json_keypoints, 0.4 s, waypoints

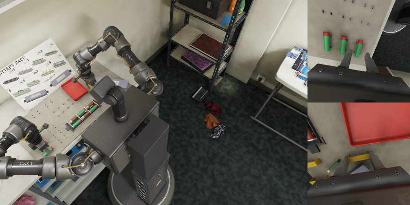R 546 -178 890, 0 0 -100, 100 -3 0, 60. L 410 306 925, 0 0 -100, -100 3 0, 38. Base. Camera -391 322 2172, 33 -43 -84, -79 -61 0
{"right": {"points": [546.0, -177.3, 1009.8, 506.4, -176.2, 889.7, 585.9, -178.9, 889.8]}, "left": {"points": [409.5, 306.6, 1044.6, 380.6, 307.1, 924.6, 438.6, 305.3, 924.7]}, "base": [0.0, 0.0, 0.000]}

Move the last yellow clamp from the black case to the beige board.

{"right": {"points": [546.3, -176.8, 1009.6, 498.9, -175.6, 889.7, 593.3, -178.9, 889.5]}, "left": {"points": [409.4, 306.4, 1044.7, 380.5, 306.9, 924.7, 438.4, 305.2, 924.7]}, "base": [0.2, 0.0, 0.000]}
